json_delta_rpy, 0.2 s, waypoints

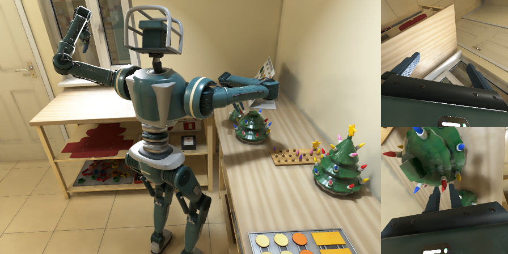R 448 -232 159, 24 -36 -90, -37 82 -43, 22. L 83 632 538, 5 64 -77, -2 77 64, 110. Base. Camera -808 -734 835, 71 49 -51, 54 -84 -5

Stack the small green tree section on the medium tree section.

{"right": {"position": {"x": 17.4, "y": 18.9, "z": 17.4}, "rotation": {"roll": 2.8, "pitch": 0.1, "yaw": -3.1}, "grip": 0.29}, "left": {"position": {"x": 0.0, "y": 0.0, "z": -0.1}}, "base": {"forward": -0.1, "left": 0.0, "turn_left": 0.0}}
